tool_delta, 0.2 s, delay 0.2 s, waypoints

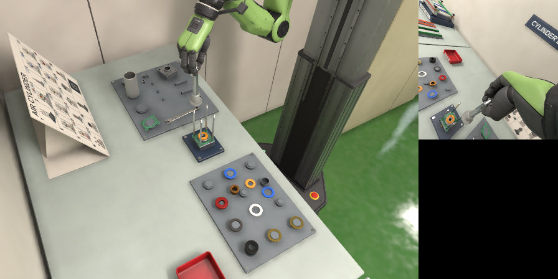R -20 585 740, -3 100 -1, -58 -2 -82, 7, tips 15 35 124, 24 58 125, 7 56 126, -10 43 55. Base. Camera 881, 2 77 64, 100 -3 0

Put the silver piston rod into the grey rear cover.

R501500499500500500493t501514495i498493498m499492496r500500500 B500500543
